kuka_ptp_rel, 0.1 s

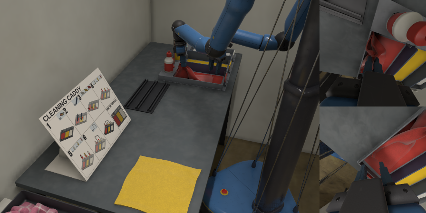R joints -43 8 91 -1 -98 -59, 388 60 934, 3 0 -100, 98 20 3, 39. L joints -1 18 79 9 -100 51, 527 172 938, -8 -15 -99, 75 -66 4, 8. Torso joints 831. Base. Camera -764 1094 1708, 71 -42 -56, -51 -86 0

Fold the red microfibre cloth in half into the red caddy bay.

R: PTP_REL {A1 0.21, A2 0.75, A3 -2.15, A4 0.23, A5 1.11, A6 -3.79}
L: PTP_REL {A1 0.08, A2 0.27, A3 -0.73, A4 0.39, A5 0.07, A6 0.39}
L: GRIP(8.1)
